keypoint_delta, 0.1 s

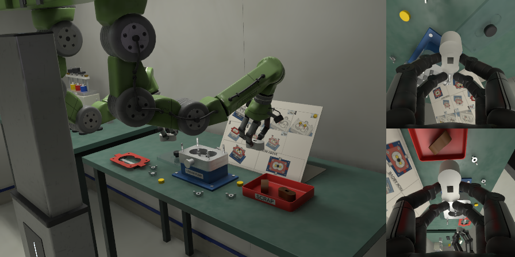R 169 414 1222, -23 94 25, -73 1 -68, 22, tips 18 -19 146, 18 19 146, -18 10 144, -18 -10 144. L -121 451 1471, 34 94 -4, 13 -1 99, 23, tips 18 19 147, 18 -20 147, -18 -12 145, -18 13 145. Base. Camera 1465, -2 29 96, 100 7 0

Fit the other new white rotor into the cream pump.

R500500500489500489511500510t500508497i501489496m501500500r501500500 L528488474493499499506499528t500496499i501508498m500500500r500500500 B500500500
